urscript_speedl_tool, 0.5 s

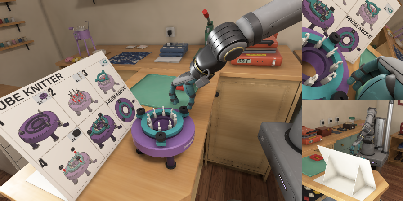R 64 288 440, 0 100 1, -72 -1 69, 37, tips 13 15 104, 18 64 106, 3 64 105. Base. Camera 425, -6 52 85, 99 11 0

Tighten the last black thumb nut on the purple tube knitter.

speedl(in_tool([-0.001, -0.004, -0.001, 0.00, 0.00, -0.12]), a=5)
rq_move(138)
set_thumb([0.000, 0.000, 0.000])
set_index([0.000, 0.000, 0.000])
set_middle([0.000, 0.000, 0.000])
set_base([0.000, 0.000, 0.000])
